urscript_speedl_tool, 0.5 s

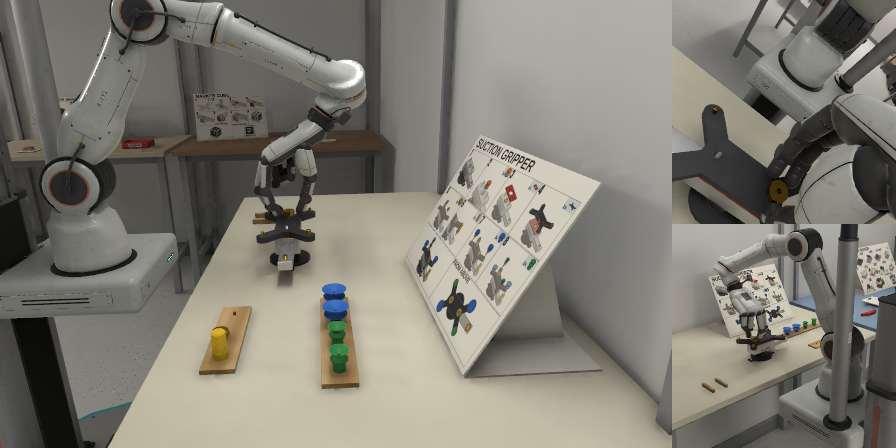R -112 295 1015, 0 100 1, -100 0 -10, 28, tips 21 42 176, 34 91 178, 9 90 177, -14 58 82, -31 58 74. Base. Camera 1253, -1 31 95, 100 2 0

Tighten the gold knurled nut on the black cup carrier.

speedl(in_tool([-0.002, 0.000, 0.000, 0.00, 0.01, -2.08]), a=5)
rq_move(196)
set_thumb([0.000, 0.000, 0.000])
set_index([-0.002, -0.001, 0.000])
set_middle([0.000, 0.002, 0.000])
set_ring([0.000, -0.001, 0.009])
set_little([-0.001, -0.002, 0.010])
set_base([0.000, 0.000, 0.000])
